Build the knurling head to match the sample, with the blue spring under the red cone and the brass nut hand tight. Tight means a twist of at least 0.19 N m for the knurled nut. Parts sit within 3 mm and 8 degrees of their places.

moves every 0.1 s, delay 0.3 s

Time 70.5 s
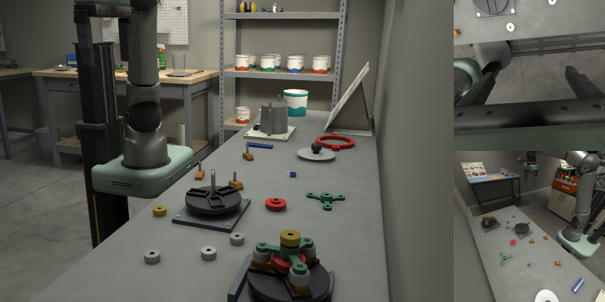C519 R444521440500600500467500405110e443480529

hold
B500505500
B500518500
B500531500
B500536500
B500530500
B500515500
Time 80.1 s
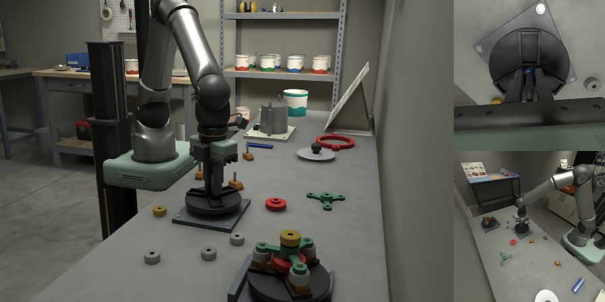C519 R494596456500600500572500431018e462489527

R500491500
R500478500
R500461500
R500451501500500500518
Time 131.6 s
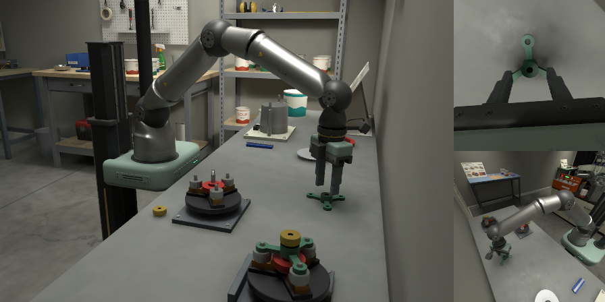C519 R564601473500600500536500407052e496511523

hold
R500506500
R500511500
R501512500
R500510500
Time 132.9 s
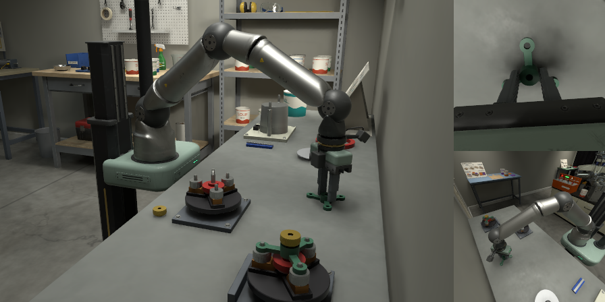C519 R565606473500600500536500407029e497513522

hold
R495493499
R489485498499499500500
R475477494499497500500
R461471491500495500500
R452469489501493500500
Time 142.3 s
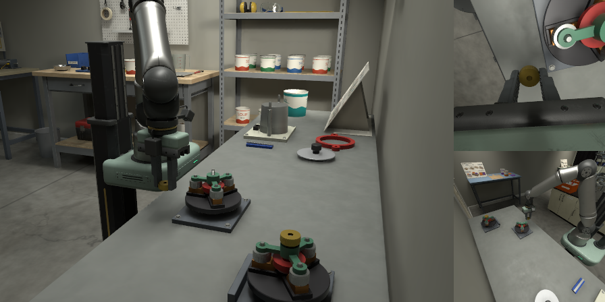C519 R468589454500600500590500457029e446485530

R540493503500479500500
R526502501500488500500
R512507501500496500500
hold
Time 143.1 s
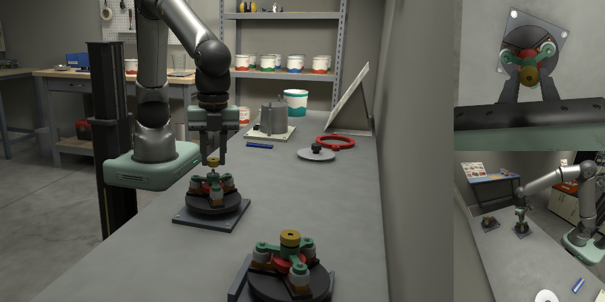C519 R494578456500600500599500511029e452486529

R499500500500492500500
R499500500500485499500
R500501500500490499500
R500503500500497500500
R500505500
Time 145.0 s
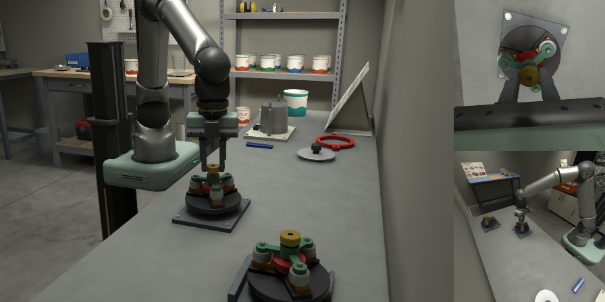C519 R494582456500600500599500488029e453487528

R500500500500557500500
R500500500500558500500
R500500500500558500500
R500500500500557500500
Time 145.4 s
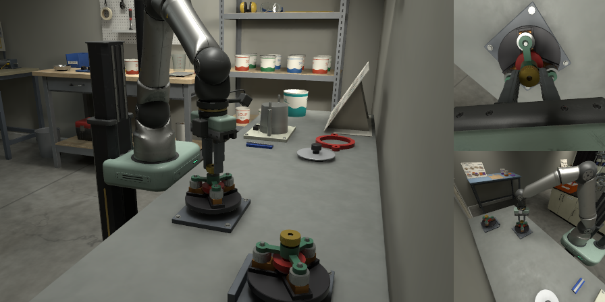C519 R494582456500600500553500415029e457486530

R500500500500557500500
R500500500500557500500
R500500500500558500500
R500500500500558500500
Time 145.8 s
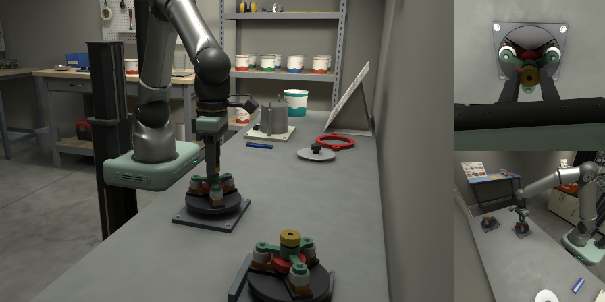C519 R494582456500600500468500405029e461486532

R500500500500557500500
R500500500500558500500
R500500500500558500500
R500500500500558500500
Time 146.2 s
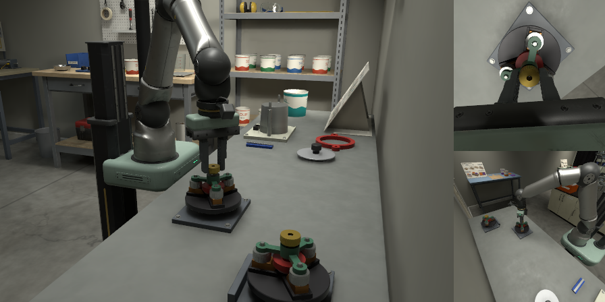C519 R494582456500600500406500465029e465487534

R500500500500557500500
R500500500500557500500
R500501500500558500500
R500501500500558500500
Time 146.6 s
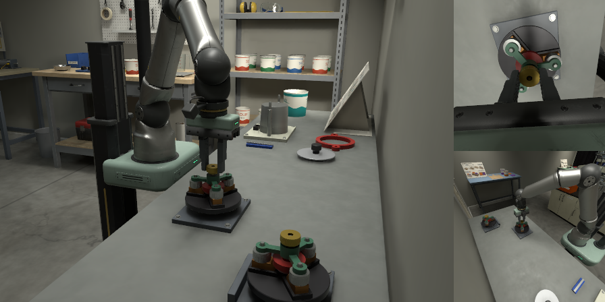C519 R494582456500600500414500551029e469488536

R500501500500557500500
R500501500500557500500
R500501500500558500500
R500501500500554500500
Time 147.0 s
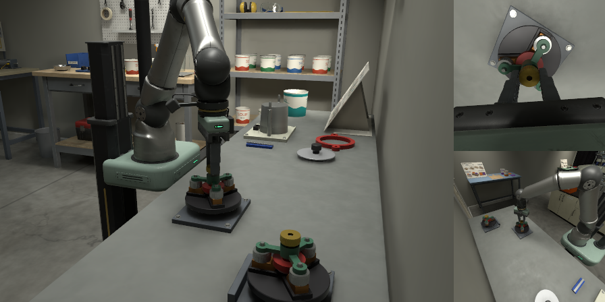C519 R494582456500600500485500599029e474489537

R500501500500533500500
R500500500500511500500
hold
hold
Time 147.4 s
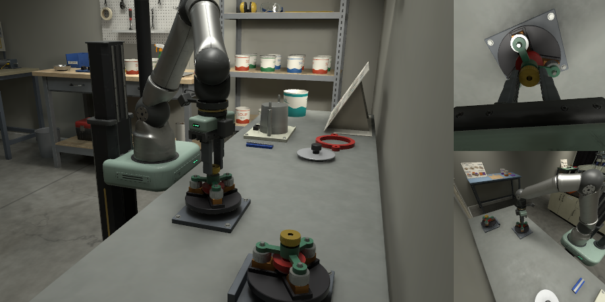C519 R494582456500600500565500576029e480491540

R500501500500500500510
R500501500500500500508
hold
hold
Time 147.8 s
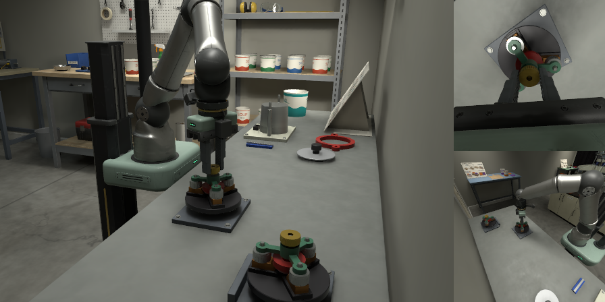C519 R494582456500600500572500569029e481491540

R500500500500496500500
R500500500500476500500
R500499500500455500500
R500499500500445500500
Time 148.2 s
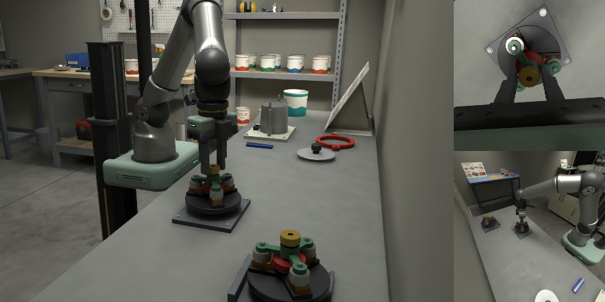C519 R494582456500600500572500569037e481491540

R500500500500443500500
R500500500500443500500
R500500500500444500500
R500500500500444500500
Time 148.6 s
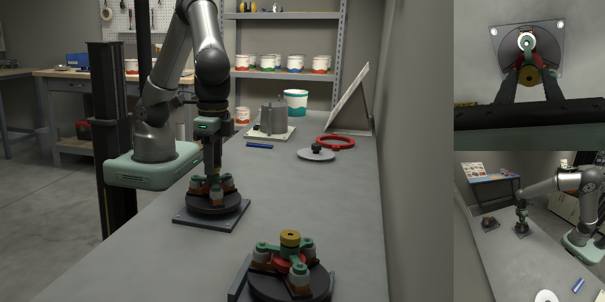C519 R494582456500600500523500597037e477490538

R500500500500443500500
R500500500500443500500
R500499500500444500500
R500499500500444500500
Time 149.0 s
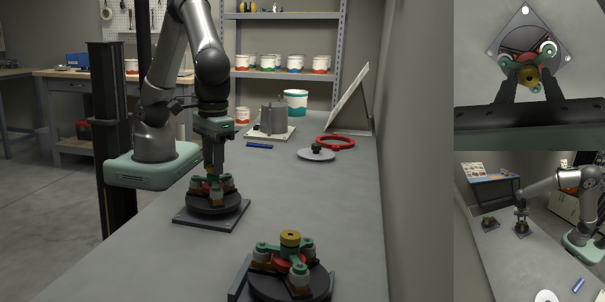C519 R494582456500600500440500580037e471488536

R500500500500443500500
R500500500500443500500
R500500500500444500500
R500500500499444500500
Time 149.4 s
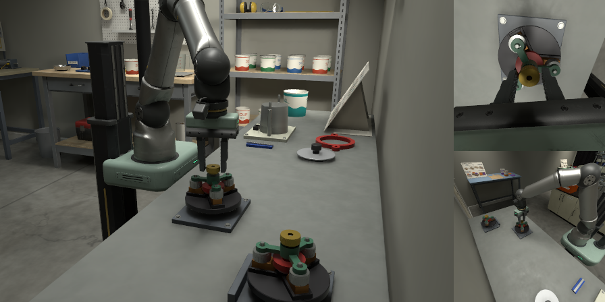C519 R494582456500600500400500505037e466487535

R500500500499443500500
R500500500500443500500
R500500500500444501500
R500500500500444500500
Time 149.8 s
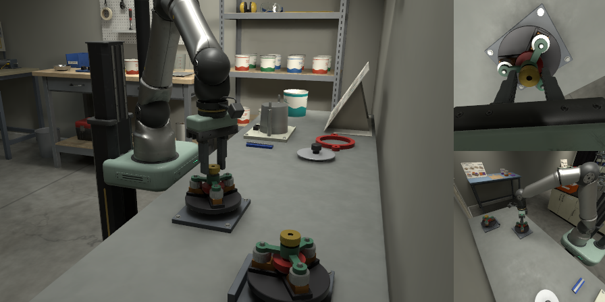C519 R494582456500600500432500427037e462486533

R500499500500443500500
R500500500500443500500
R500500500499444500500
R500500500499444500500
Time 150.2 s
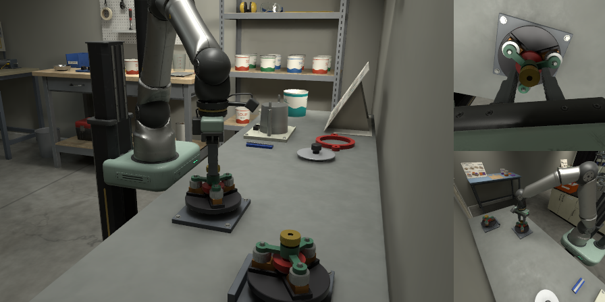C519 R494582456500600500512500401037e459486531

R500500500500447500500
R500500500500467500500
R500500500500489500463
hold
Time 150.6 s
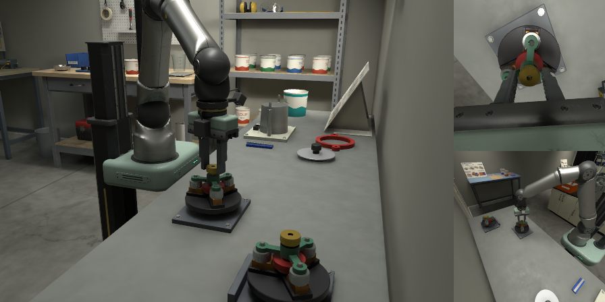C519 R494582456500600500584500445037e455486530

R500500500
hold
R500500500500505500500
R500500500500525500500
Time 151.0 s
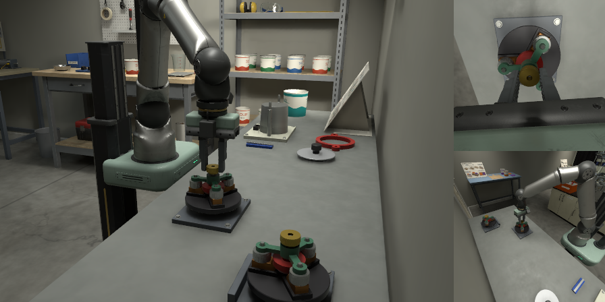C519 R494582456500600500596500472029e454486529

R500500500500546500500
R500500500500555500500
R500500500500556500500
R500500500500556500500
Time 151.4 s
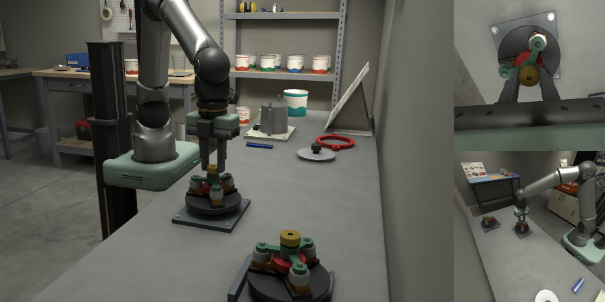C519 R494582456500600500585500448029e455486529

R500500500500557499500
R500500500500557499500
R500500500500557500500
R500500500500557500500
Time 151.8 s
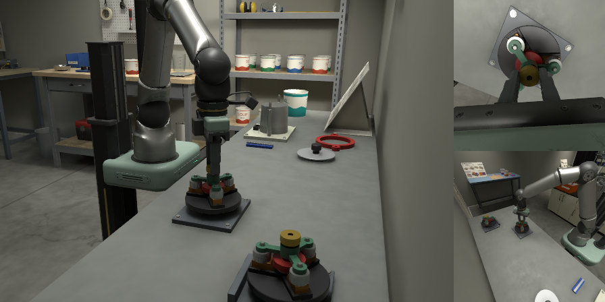C519 R494582456500600500516500401029e458486531

R500500500500557500500
R500500500501557500500
R500500500500557499500
R500500500500556499500
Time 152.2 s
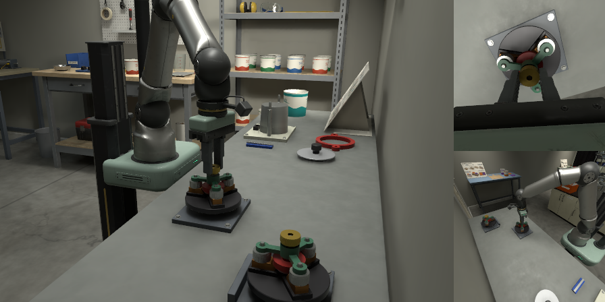C519 R494582456500600500434500425029e462486533

R500500500501557500500
R500500500501557500500
R500500500500556499500
R500500500500557500500
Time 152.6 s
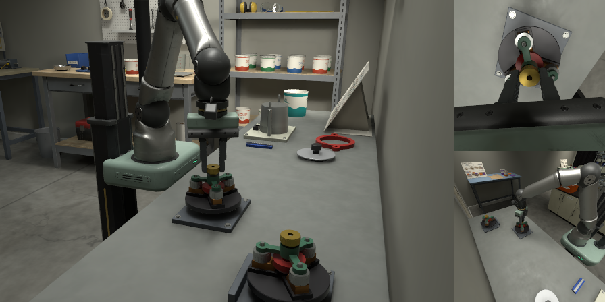C519 R494582456500600500400500502029e466487535

R500501500500557500500
R500501500500556499500
R500501500500556500500
R500501500500557500500
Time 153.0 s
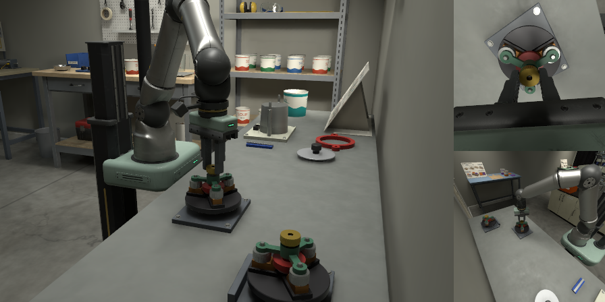C519 R494582456500600500438500578029e471488536

R500501500500557500500
R500501500500557500500
R500501500500557500500
R500501500500557500500
